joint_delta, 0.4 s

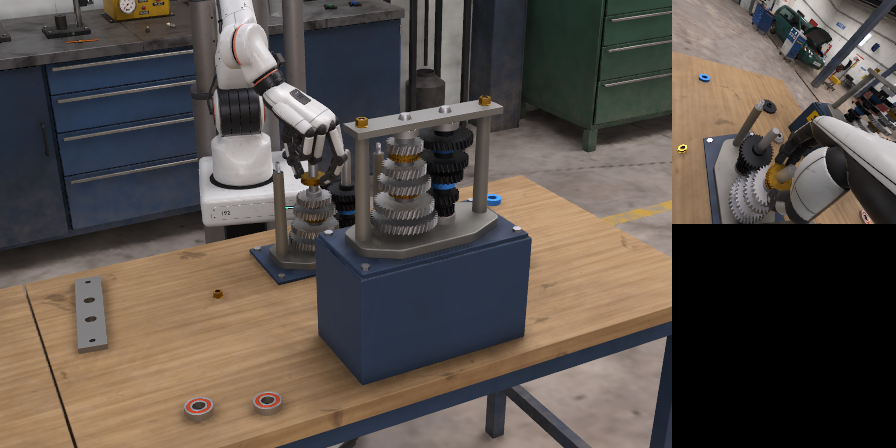R joints -1 -14 125 22 62 -92, 466 131 995, 0 0 -100, 55 84 0, 42, tips 22 33 176, 34 95 178, 9 97 178, -14 61 80, -31 59 72. Torso joints 425. Base. Camera 2159 -73 1676, -90 13 -43, 16 99 -2

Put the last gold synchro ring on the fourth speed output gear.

R501505509511487491485t502534490i498484495m500482494r500500500l501500500 B500500500
